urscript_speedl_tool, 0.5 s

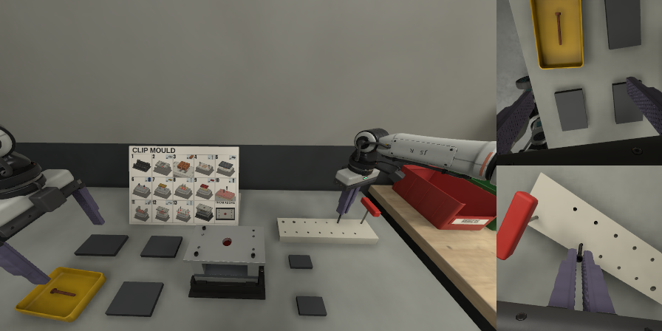R 331 431 418, 0 100 0, -92 0 -38, 9. L -400 350 231, 0 100 0, 3 0 100, 128. Base. Camera 527, 0 51 86, 100 0 0

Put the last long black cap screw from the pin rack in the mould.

speedl(in_tool([0.000, -0.002, -0.025, 0.00, 0.00, 0.00]), a=5) # right
rq_move(254) # right
speedl(in_tool([0.000, 0.000, 0.000, 0.00, 0.00, 0.00]), a=5) # left
rq_move(0) # left
set_base([0.000, 0.000, 0.000])
